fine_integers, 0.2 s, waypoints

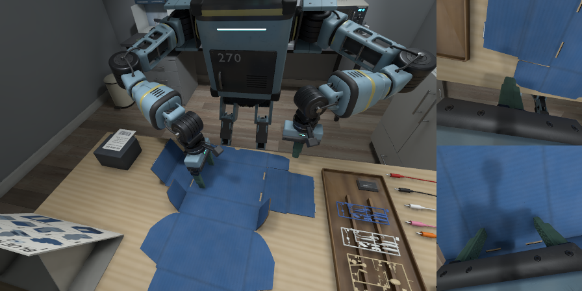R 509 -61 16, 1 17 -99, 100 -5 0, 93. L 400 235 57, 0 0 -100, -4 -100 0, 0. Base. Camera 942 124 602, -69 -21 -70, -23 97 -7
50872,-6112,1619,-21840,-20823,-1872,9308,40037,23472,5700,31402,-681,26,0,0,0,0

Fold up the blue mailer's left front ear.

50786,-6122,542,-21758,-20829,-1797,9366,40109,23400,3500,31401,-681,0,37,-6,2,-2
